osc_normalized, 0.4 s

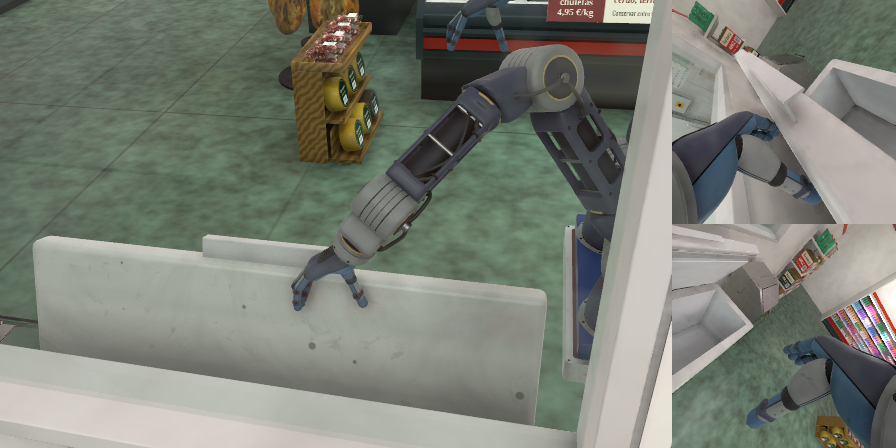R 511 -142 1523, 0 0 -100, 100 0 0, 81, tips 13 -10 103, 18 89 104, 3 90 105, -11 90 102. L 682 362 1277, -7 0 -100, -100 2 7, 81, tips 12 10 103, 12 -90 103, 3 -90 105, -11 -90 102. Camera 402 1234 2025, 24 -80 -55, -97 -25 -6

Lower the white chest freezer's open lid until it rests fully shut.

[0.000, -0.004, 0.000, 0.000, 0.000, 0.000, -1.00, 0.000, 0.000, 0.000, 0.000, 0.000, 0.000, 0.000, 0.000, 0.000, 0.000, 0.000, 0.000, 0.006, -0.550, -0.197, 0.009, 0.114, -0.054, -1.00, 0.000, 0.000, 0.000, 0.019, 0.002, 0.001, 0.000, 0.000, 0.000, 0.000, 0.000, 0.000]
